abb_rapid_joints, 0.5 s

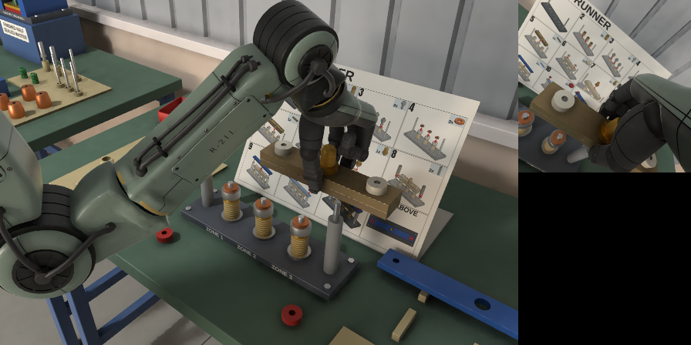R joints -7 10 120 18 -97 -24, 555 140 207, -1 -1 -100, 78 62 -1, 37, tips 19 27 148, 31 83 150, 9 83 150, -13 51 67. Torso joints 752. Base. Camera 341 -407 597, 16 81 -56, 98 -20 -1
MoveAbsJ [-7.4,9.6,119.7,17.7,-96.7,-24.0], vmax, fine, tool0;
g_MoveTo 37.2;
Set_thumb [19.3,26.5,148.5];
Set_index [31.4,82.5,150.2];
Set_middle [8.9,83.2,150.2];
Set_ring [-13.3,51.4,67.1];
Set_torso [752.2];
Set_base [0.0,0.0,0.0];

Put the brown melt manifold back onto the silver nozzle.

MoveAbsJ [-19.6,5.2,125.2,10.7,-95.8,-14.0], vmax, fine, tool0;
g_MoveTo 22.4;
Set_thumb [25.2,73.4,129.3];
Set_index [28.3,57.3,141.6];
Set_middle [7.2,59.7,140.1];
Set_ring [-13.3,50.6,67.8];
